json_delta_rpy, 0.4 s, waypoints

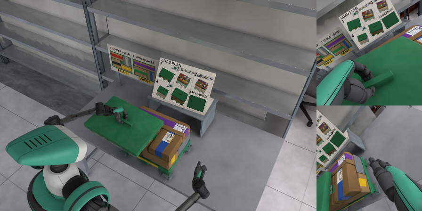R 575 -289 286, -7 96 -28, 86 -9 -51, 30, tips 56 104 74, 27 145 95, 5 153 102, -17 145 98, -40 123 85. L 534 214 319, 11 -14 -98, -97 -25 -7, 13, tips 15 -38 123, 24 -66 125, 7 -65 125, -10 -43 56, -22 -42 51. Base. Camera -120 -862 1643, 48 54 -70, 73 -69 -3

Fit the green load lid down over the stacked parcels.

{"right": {"position": {"x": -0.6, "y": -0.1, "z": 0.1}, "thumb": {"thumb_x": 0.6, "thumb_y": -0.1, "thumb_z": 0.2}, "index": {"index_x": 0.0, "index_y": 0.2, "index_z": 0.0}, "middle": {"middle_x": 0.4, "middle_y": 0.9, "middle_z": 0.1}, "little": {"little_x": 0.0, "little_y": 0.1, "little_z": -0.1}}, "left": {"position": {"x": -2.8, "y": -88.9, "z": 0.9}, "rotation": {"roll": -0.3, "pitch": -0.3, "yaw": -0.5}, "grip": 0.00, "thumb": {"thumb_x": 3.0, "thumb_y": -21.4, "thumb_z": -9.4}, "index": {"index_x": -1.3, "index_y": 9.9, "index_z": -2.9}, "middle": {"middle_x": -0.3, "middle_y": 10.7, "middle_z": -4.5}, "ring": {"ring_x": -0.1, "ring_y": 0.2, "ring_z": 0.0}, "little": {"little_x": 0.5, "little_y": 0.4, "little_z": 0.9}}}
